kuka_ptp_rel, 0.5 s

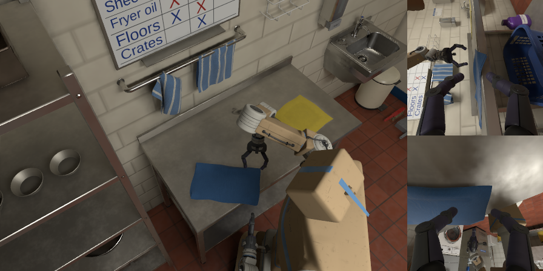R joints 116 -1 123 131 71 15 -34, 247 -322 940, -3 42 -90, -100 -7 0, 64, tips 0 -42 146, 0 38 147. L joints 22 31 -75 105 -13 12 25, 226 -70 902, 5 -100 -7, 0 8 -100, 42, tips 0 29 146, 0 -29 147. Torso joints 524. Camera 298 440 2299, 14 -55 -83, -98 -20 -3

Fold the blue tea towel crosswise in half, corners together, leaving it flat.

R: PTP_REL {A1 -1.26, A2 -0.31, A3 0.80, A4 -1.48, A5 -0.44, A6 -0.34, A7 -0.21}
R: GRIP(41.4)
R: SET_thumb({thumb_x 0.0, thumb_y 6.9, thumb_z -0.6})
R: SET_index({index_x 0.0, index_y -8.5, index_z -1.2})
L: PTP_REL {A1 -9.23, A2 -8.01, A3 -1.43, A4 -7.92, A5 9.58, A6 2.00, A7 -8.92}
L: GRIP(41.8)
